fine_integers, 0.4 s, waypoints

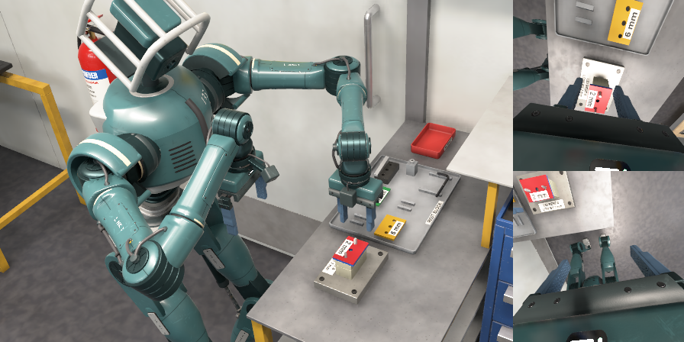R 329 -127 258, 0 0 -100, 0 -100 0, 110. L 484 69 117, 0 0 -100, 100 -8 0, 56. Base. Camera 936 -938 1117, -46 65 -60, 86 49 -12
32886,-12747,25762,-31385,9,-2,11000,48433,6859,11734,23086,21266,59,5636,0,0,0

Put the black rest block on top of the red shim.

32862,-12702,25796,-31395,14,0,11000,46195,21916,10864,23010,21382,-73,5636,-10,14,0
